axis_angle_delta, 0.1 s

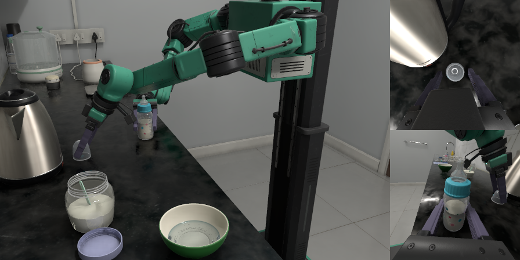R 436 -66 45, 26 94 -24, 96 -26 0, 47. L 628 -13 29, 45 -21 -87, -41 -91 0, 65. Camera 656 912 441, -34 -86 -38, -93 37 0

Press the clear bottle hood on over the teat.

right position: 0.0 0.0 0.0; gripper: 4.2
left position: 0.4 -0.3 -0.8; rotation: -0.16 -0.68 -0.72 0.6; gripper: 6.3
